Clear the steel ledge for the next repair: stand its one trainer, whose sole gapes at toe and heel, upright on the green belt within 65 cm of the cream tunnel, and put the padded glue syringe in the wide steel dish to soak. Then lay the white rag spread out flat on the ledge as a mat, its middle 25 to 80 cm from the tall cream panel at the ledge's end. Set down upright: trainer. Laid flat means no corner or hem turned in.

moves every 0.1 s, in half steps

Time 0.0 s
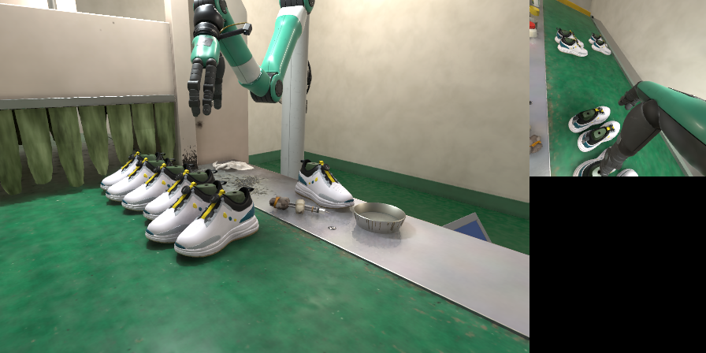C517 R465511450500600500491500400119t521486652i530630654m506630655

hold
R510504505500504500500t500506501i500494501m500494500
R525510511498508502500t500510501i500490501m500489500
R547520519496516502500t500510503i500493502m500495501
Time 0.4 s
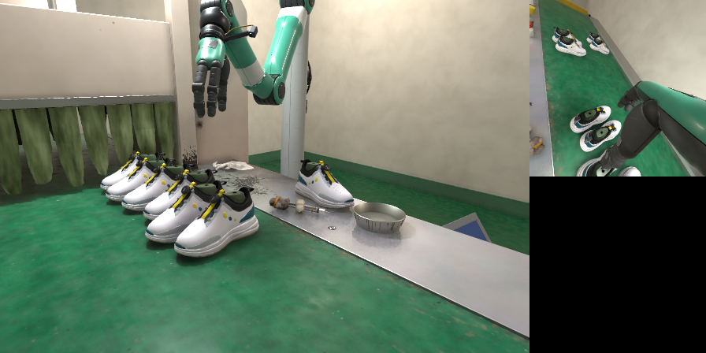C517 R469512452499600499486499401107t521494653i530621655m506622655

R570530530494524502500t500502500i500499500m500499500
R584534535494528504500t500501500i500499500m500500499
R590538539494530504500t500511501i500493501m500495500
R592540539494530504500t500500499i500501499m500498500
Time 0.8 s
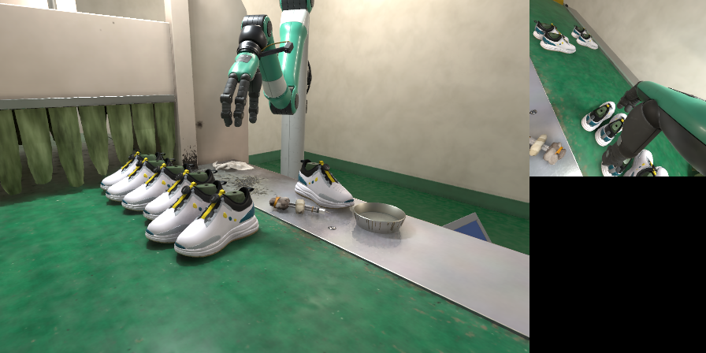C517 R487520460496600494465493407097t521501654i530618656m506620655

R592538539494530504500t500502500i500499500m500498500
R592538539494532504500t500510501i500494501m500495500
R592540539494532504500t500501500i500501500m500499500
R592540539494530504500t500495499i500502499
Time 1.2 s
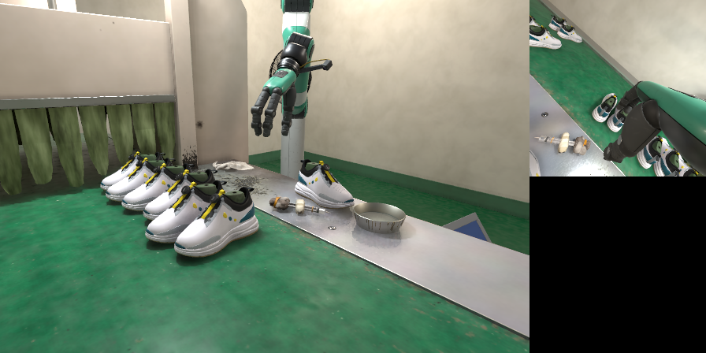C517 R508529469490599490443487419093t521504654i530617656m506617655

R592540539494532504500
R592540537496532502500
R592540537496530502500m500501500
R588538537494530502500
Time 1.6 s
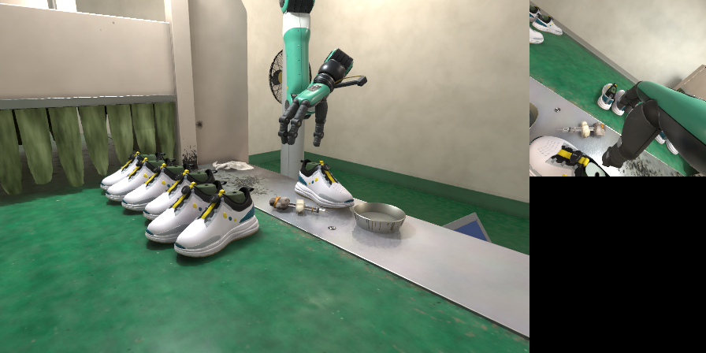C517 R528538477484598488426480436102t521497653i530619655m506619655

R584538535496528502500
R572532528498524502500
R553522519500518502500
R531514510500510500500
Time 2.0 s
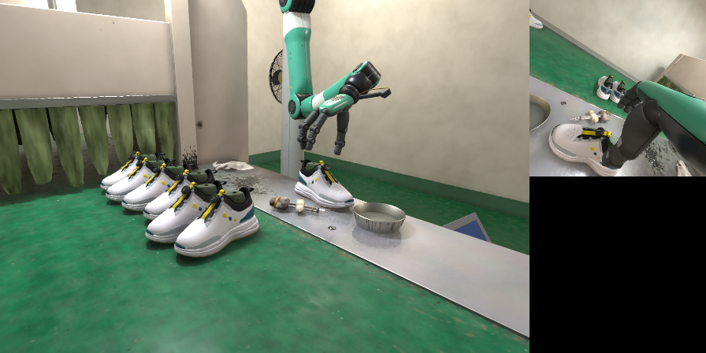C517 R542543483480597487417476450102t521497653i530619655m506619655

hold
hold
R500502498t500501500
R498516498t500505500i500495500m500495500
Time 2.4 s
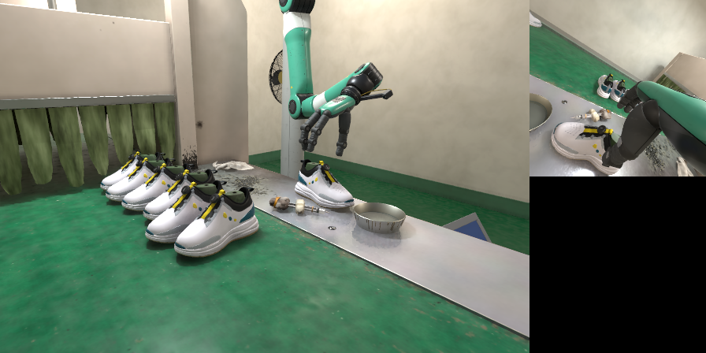C517 R542544483480597488417477450101t521498653i530619655m506619655

R496532498
R494550498t500505500i500496500m500495500
R494562496t500505500i500495500m500495500
R492568496t500505500m500495500
